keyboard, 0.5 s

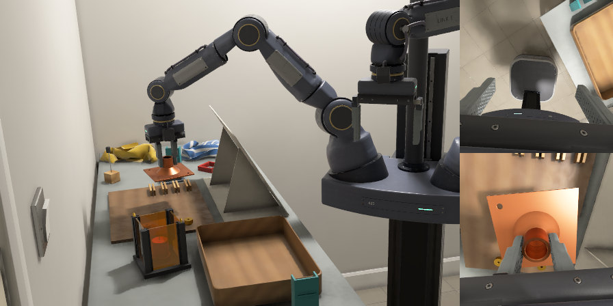R -219 540 1687, 0 100 1, 91 0 41, 34. L 307 346 1176, 0 100 0, -91 0 42, 110. Base. Camera 700, -2 30 96, 100 6 0

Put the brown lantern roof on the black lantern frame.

R> d2 r20 s131 e1 x34
